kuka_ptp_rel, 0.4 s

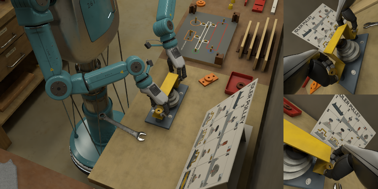R joints 16 21 -40 101 -6 -79 61, 444 -174 934, 0 1 -100, 95 -32 -1, 21, tips 15 28 124, 24 62 125, 7 66 125. L joints 60 24 -100 93 22 -48 65, 443 30 935, 2 0 -100, -86 51 -1, 22, tips 15 -27 124, 23 -63 125, 6 -65 125. Torso joints 488. Base. Camera 728 -898 1899, -30 60 -74, 92 40 -4

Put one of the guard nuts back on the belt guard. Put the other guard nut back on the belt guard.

R: PTP_REL {A1 -0.10, A2 0.04, A3 -0.01, A4 -0.10, A5 -0.05, A6 0.18, A7 0.06}
R: GRIP(26.0)
R: SET_thumb({thumb_x -1.5, thumb_y -15.7, thumb_z 3.6})
R: SET_index({index_x 1.5, index_y 6.9, index_z 1.8})
R: SET_middle({middle_x 0.5, middle_y 10.1, middle_z 2.9})
L: GRIP(27.0)
L: SET_thumb({thumb_x 0.3, thumb_y 15.4, thumb_z 2.5})
L: SET_index({index_x 1.0, index_y -7.8, index_z 1.5})
L: SET_middle({middle_x 0.1, middle_y -10.7, middle_z 2.5})
